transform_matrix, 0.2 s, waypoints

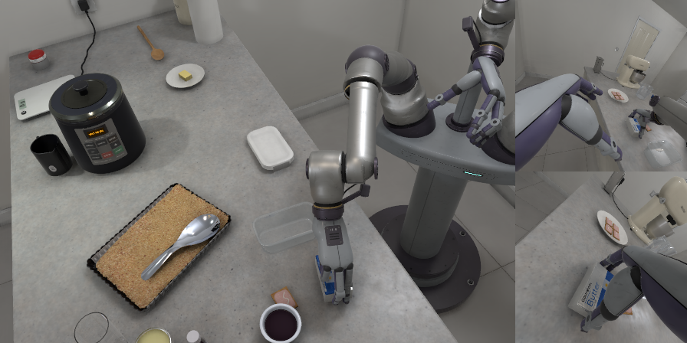R 701 -152 38, 6 -9 -99, 82 58 0, 106, tips 16 -12 135, 28 115 137, 6 115 138, -11 31 88. L 375 -18 266, 68 -47 -57, -62 -78 -9, 106, tips 17 12 136, 28 -115 137, 6 -116 138, -18 -116 134. Camera 1157 -7 930, -55 -37 -75, -46 88 -10
right matrix: -0.575 0.816 0.057 0.701 0.811 0.578 -0.089 -0.152 -0.105 -0.005 -0.994 0.038; gripper: 0.106; thumb: 0.016 -0.012 0.135; index: 0.028 0.115 0.137; middle: 0.006 0.115 0.138; ring: -0.011 0.031 0.088
left matrix: 0.396 -0.622 0.675 0.375 -0.416 -0.777 -0.471 -0.018 0.818 -0.094 -0.567 0.266; gripper: 0.106; thumb: 0.017 0.012 0.136; index: 0.028 -0.115 0.137; middle: 0.006 -0.116 0.138; ring: -0.018 -0.116 0.134

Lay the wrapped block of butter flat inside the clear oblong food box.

right matrix: -0.575 0.816 0.057 0.701 0.811 0.578 -0.089 -0.152 -0.106 -0.004 -0.994 0.038; gripper: 0.098; thumb: 0.016 -0.002 0.137; index: 0.028 0.110 0.138; middle: 0.005 0.110 0.138
left matrix: 0.397 -0.621 0.675 0.375 -0.416 -0.778 -0.471 -0.018 0.818 -0.094 -0.567 0.266
